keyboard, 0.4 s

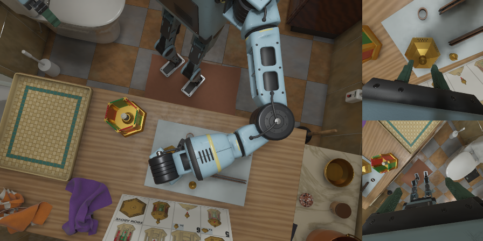R -359 599 361, 0 100 0, -73 0 68, 110. L -45 893 -48, 1 100 0, 63 -1 -78, 45. Base. Camera 1028, 0 99 12, 100 0 0

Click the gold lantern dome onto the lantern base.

L> f35 q1 j1
